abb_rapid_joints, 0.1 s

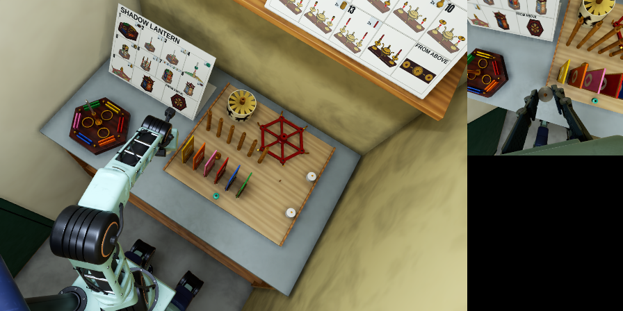R joints -48 14 -29 116 13 39 -18, 461 188 212, 20 11 -97, 50 -87 1, 34. Torso joints 376. Base. Camera 153 -121 1321, 34 8 -93, 52 -84 12
MoveAbsJ [-48.4,13.9,-28.9,116.0,13.2,39.2,-18.1], vmax, fine, tool0;
g_MoveTo 33.9;
Set_torso [375.9];
Set_base [0.0,0.0,0.0];

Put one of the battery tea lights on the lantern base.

MoveAbsJ [-53.9,17.4,-26.4,112.7,12.2,38.7,-9.1], vmax, fine, tool0;
g_MoveTo 0.0;
Set_base [-0.1,0.1,0.0];
